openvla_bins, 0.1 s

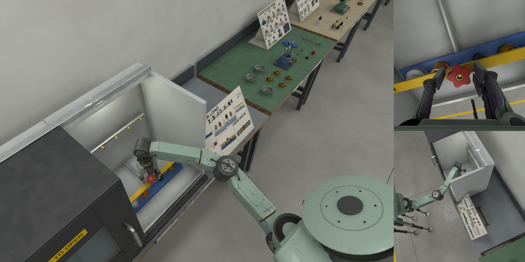R -227 229 1315, 0 65 76, 84 -41 35, 59. Base. Camera 1283, 0 -64 -76

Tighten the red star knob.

128 128 128 128 99 94 124 128 128 128
